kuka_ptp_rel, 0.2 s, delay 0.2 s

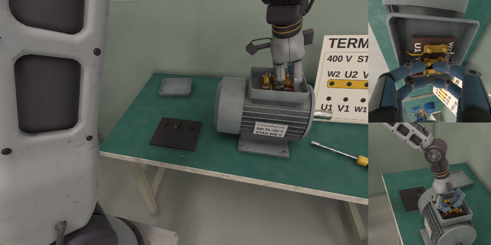R joints 33 19 102 -7 39 -32, 809 -347 235, 24 -25 -94, 97 10 22, 12, tips 18 -14 131, 18 14 131, -18 14 130, -18 -14 130. Torso joints 305. Base. Camera 275 -214 535, 70 23 -68, 25 -96 -7

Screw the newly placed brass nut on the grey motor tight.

PTP_REL {A1 0.62, A2 1.19, A3 -2.24, A4 4.19, A5 3.33, A6 -22.19}
